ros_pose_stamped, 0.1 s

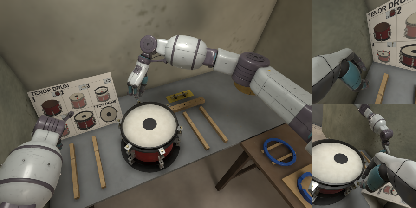R 830 -164 236, -1 7 -100, -12 99 7, 0, tips 22 43 153, 25 70 155, 9 55 93. L 939 272 144, 0 0 -100, -89 -45 0, 32, tips 22 -32 153, 30 -84 155, 6 -84 154. Base. Camera 323 218 877, 47 -47 -75, -71 -70 0
right_pose: {position: {x: 0.8304, y: -0.1636, z: 0.2355}, orientation: {x: 0.059, y: -0.998, z: -0.033, w: 0.002}}
right_gripper: {position: 0.0000}
right_thumb: {thumb_x: 0.0217, thumb_y: 0.0429, thumb_z: 0.1531}
right_index: {index_x: 0.0246, index_y: 0.0704, index_z: 0.1554}
right_middle: {middle_x: 0.0087, middle_y: 0.0546, middle_z: 0.0930}
left_pose: {position: {x: 0.9389, y: 0.2719, z: 0.1440}, orientation: {x: -0.852, y: 0.524, z: 0.000, w: 0.001}}
left_gripper: {position: 0.0317}
left_thumb: {thumb_x: 0.0215, thumb_y: -0.0322, thumb_z: 0.1528}
left_index: {index_x: 0.0302, index_y: -0.0843, index_z: 0.1549}
left_middle: {middle_x: 0.0059, middle_y: -0.0842, middle_z: 0.1543}
base: {forward: 0.0000, left: 0.0000, turn_left: 0.000}

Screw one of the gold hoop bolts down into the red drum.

right_pose: {position: {x: 0.8312, y: -0.1601, z: 0.2350}, orientation: {x: 0.200, y: -0.979, z: -0.022, w: 0.006}}
right_gripper: {position: 0.0001}
right_thumb: {thumb_x: 0.0212, thumb_y: 0.0470, thumb_z: 0.1531}
right_index: {index_x: 0.0251, index_y: 0.0649, index_z: 0.1554}
right_middle: {middle_x: 0.0087, middle_y: 0.0544, middle_z: 0.0928}
left_pose: {position: {x: 0.9393, y: 0.2721, z: 0.1430}, orientation: {x: -0.852, y: 0.524, z: 0.000, w: 0.000}}
left_gripper: {position: 0.0314}
left_thumb: {thumb_x: 0.0217, thumb_y: -0.0320, thumb_z: 0.1528}
left_index: {index_x: 0.0299, index_y: -0.0849, index_z: 0.1550}
left_middle: {middle_x: 0.0058, middle_y: -0.0840, middle_z: 0.1542}
base: {forward: 0.0000, left: -0.0001, turn_left: 0.000}
